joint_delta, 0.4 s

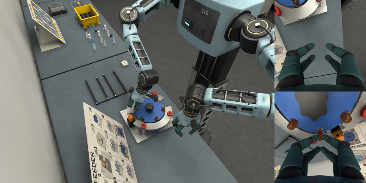R joints 77 1 -111 80 -117 79 -142, 456 10 966, 26 -22 -94, 64 77 -1, 7, tips 18 -12 130, 19 12 131, -19 6 130, -19 -6 130. L joints 65 77 -86 128 72 -77 35, 352 281 1031, 0 0 -100, -95 31 0, 28, tips 19 22 131, 19 -22 132, -19 -22 131, -19 22 131. Torso joints 877. Base. Camera 718 538 1753, -31 -57 -76, -87 50 -2

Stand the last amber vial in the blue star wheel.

R493496495490496493499493t500505498i500491497m500494497r500505498 L500500500500500500500501t500500500i500499500m500500500r500499500 B500500500
